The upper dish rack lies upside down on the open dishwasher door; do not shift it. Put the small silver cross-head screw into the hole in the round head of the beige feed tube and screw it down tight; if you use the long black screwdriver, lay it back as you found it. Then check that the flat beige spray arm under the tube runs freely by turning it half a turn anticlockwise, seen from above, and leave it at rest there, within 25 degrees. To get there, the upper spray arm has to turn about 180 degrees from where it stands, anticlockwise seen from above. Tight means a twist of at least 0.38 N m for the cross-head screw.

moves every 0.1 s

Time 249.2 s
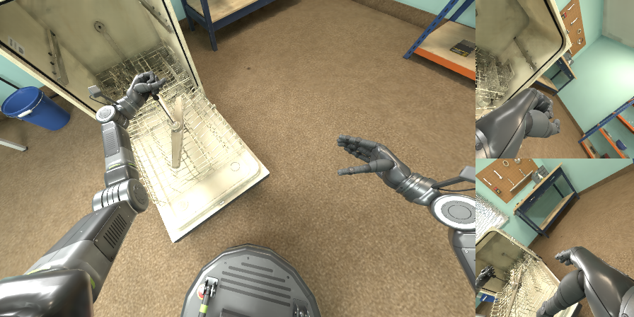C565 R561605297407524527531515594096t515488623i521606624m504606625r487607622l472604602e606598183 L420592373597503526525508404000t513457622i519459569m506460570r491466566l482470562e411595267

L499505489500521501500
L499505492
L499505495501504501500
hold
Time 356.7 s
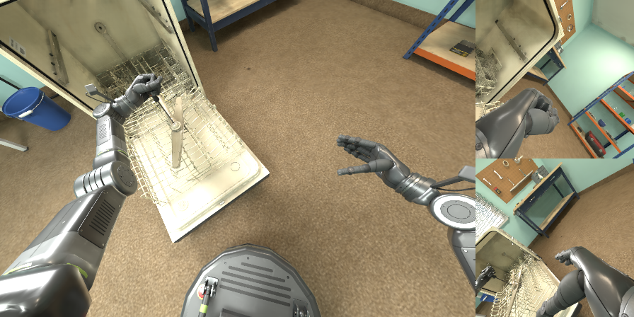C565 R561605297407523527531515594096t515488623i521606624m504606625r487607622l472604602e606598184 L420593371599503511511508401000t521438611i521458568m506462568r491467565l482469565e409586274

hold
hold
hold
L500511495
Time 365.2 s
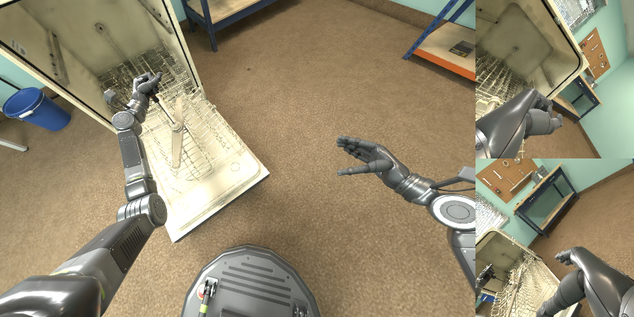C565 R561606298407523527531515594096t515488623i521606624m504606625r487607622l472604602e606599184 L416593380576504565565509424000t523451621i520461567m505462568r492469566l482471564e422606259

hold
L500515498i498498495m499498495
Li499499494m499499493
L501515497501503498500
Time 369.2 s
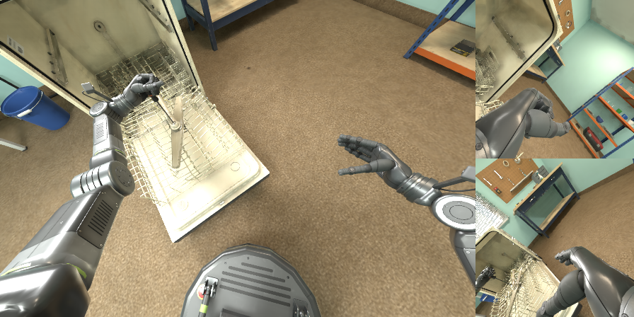C565 R561604297407524527531515594096t515488623i521606624m504606625r487607622l472604602e607598182 L420593369600504507507508401001t532478627i520463571m506462575r492467574l482469572e408585273

Lt512536496i501503502m499502504r500502504l501498507
Lt501508500i501503503m500504502r500503502l501500504
Lt493487501m500504501r500504502l502501503
Lt492475502i499502504m500503502r500502503l501500504
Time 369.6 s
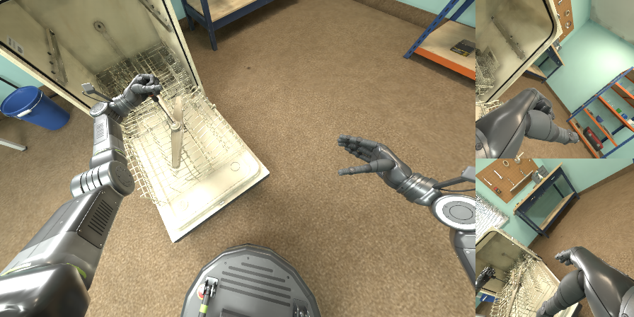C565 R561605297407524527531515594096t515488623i521606624m504606625r487607622l472604602e607598182 L420593369600504507507508401008t533489627i521466574m506466578r492470579l481470577e408585273

Lt496480500i499501504r500501504l500499505
Lt500488499i499501504r499500503l500497506
Lt501491499i499501504
Lt501492499i499502504l500498502
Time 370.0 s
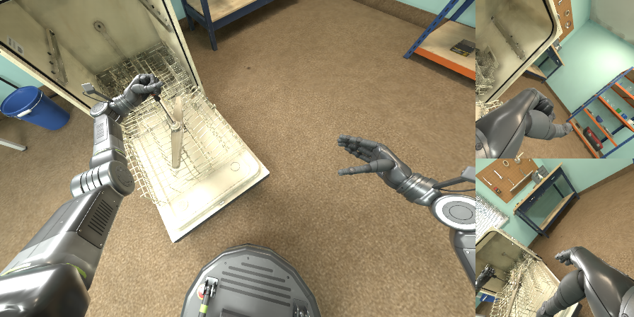C565 R561605297407524527531515594096t515488623i521606624m504606625r487607622l472604602e607598182 L420593369600504507507508401000t532474626i520467579m505467580r491470583l480468583e408585273

Lt501492498
Lm500499500
Lt500493498
hold
L501500499
Lt500496500
hold
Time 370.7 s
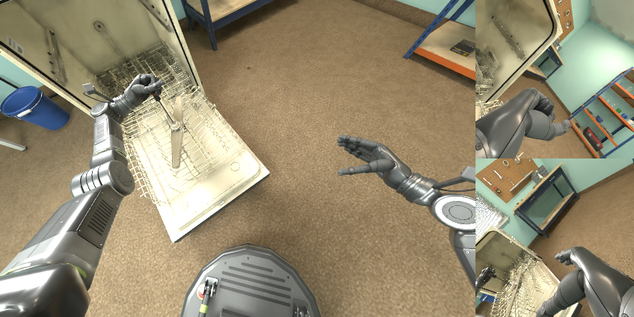C565 R561605297407524527531515594096t515488623i521606624m504606625r487607622l472604602e607598182 L420593369600504507507508401000t533470625i519467579m505466580r491470583l479467583e408585273

L501499498
hold
hold
L499499504500490500500
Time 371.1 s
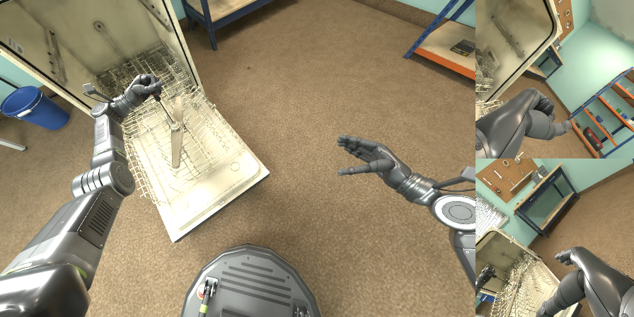C565 R561605297407524527531515594096t515488623i521606624m504606625r487607622l472604602e607598182 L420593369600504508508508401000t533470625i519467580m505466580r491470583l479467583e408585273

L498499508500479500500
L498500509500474500500
L496498511500470500500
L494498514500461500500
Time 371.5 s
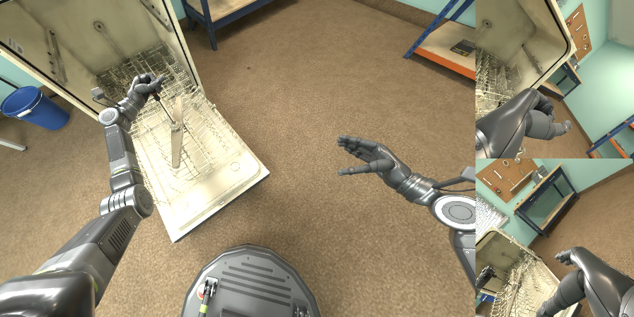C565 R561605297407524527531515594096t515488623i521606624m504606625r487607622l472604602e607598182 L419593376589505546545508411000t533470625i519467580m505466580r491470583l479467583e415600262

L491498514500457499500
L490497510501462499500e532520484
L490495508502467500500
L490496507502470500500
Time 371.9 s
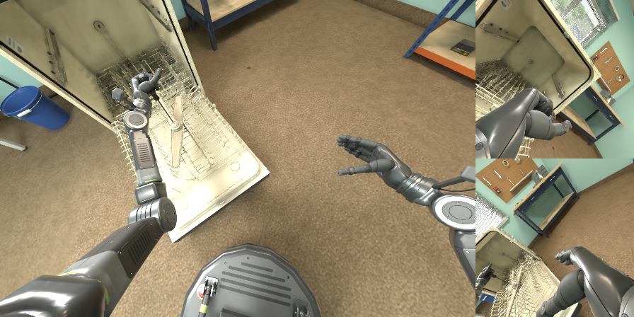C565 R561605297407524527531515594096t515488623i521606624m504606625r487607622l472604602e607598182 L413592381554504584583509445000t533470625i519467580m505466580r491470583l479467583e429609255

L488496507501466499500
L484499505500461499500
L486500503499458500500
L487501501499457500500e561442538
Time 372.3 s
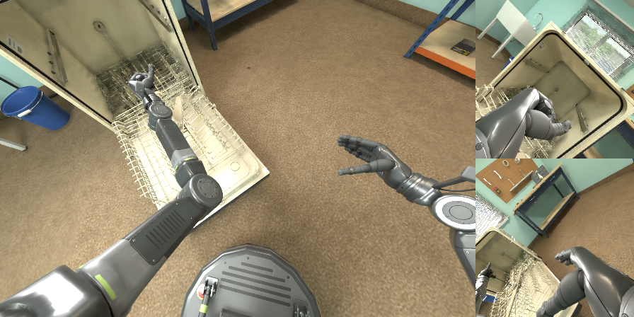C565 R561605297407524527531515594096t515488623i521606624m504606625r487607622l472604602e607598182 L403591383504502600600509496000t533470625i519467580m505466580r491470583l479467583e463598267

L489501500499459500500e528451533
L488503498498462499500e500467527
L488501497499466499500e481477526
L489501496499470498500e467480526
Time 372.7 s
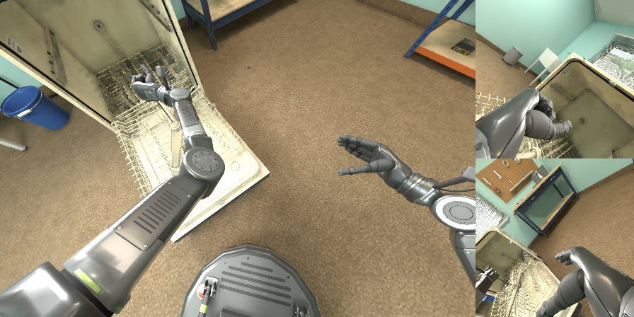C565 R561605296407524527531515594096t515488623i521606624m504606625r487607622l472604602e607598182 L396592382454502589589509546000t533470625i519467580m505466580r491470583l479467583e468583278

L492500497500481499500
L496499498500492500500
hold
hold
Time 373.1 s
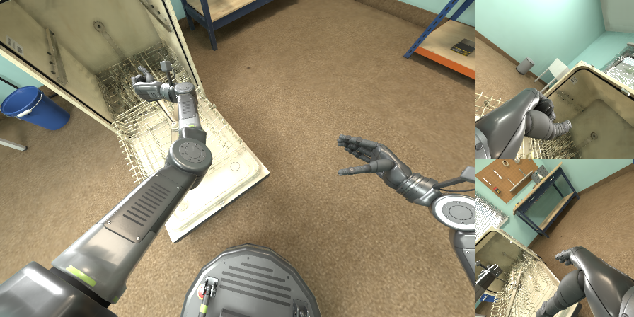C565 R561605297407524527531515594096t515488623i521606624m504606625r487607622l472604602e606598182 L395592381444502583583509556000t533470625i519467580m505466580r491470583l479467583e461580282

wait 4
L499498499
hold
L499499499
hold
hold
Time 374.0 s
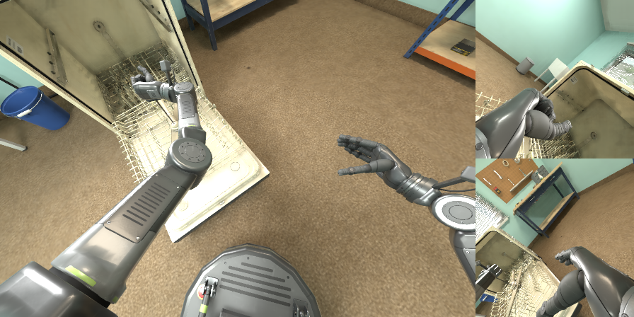C565 R561605297407524527531515594096t515488623i521606624m504606625r487607622l472604602e607598182 L395592381444503583583508556000t533470625i519467580m505466580r491470583l479467583e461580282

Lt482493499i500500494m500501491r501503490l502504492
Lr501503489l502505491
Li500500495m500500493r500502490l502504491
Li500499495m500498495r500500494l502502492
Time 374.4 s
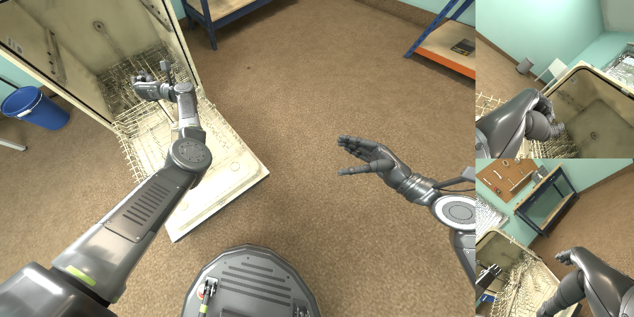C565 R561605297407524527531515594096t515488623i521606624m504606625r487607622l472604602e607598182 L395592381444503583583509556000t517466625i519466576m505466572r492473572l480472574e461580282

Li500499495m500498496r500498495l502500494
Li500499495m500498496r500498496l502500494
Li501499496m501497496r499497497l502499494
Li501498496r499497497l502499494
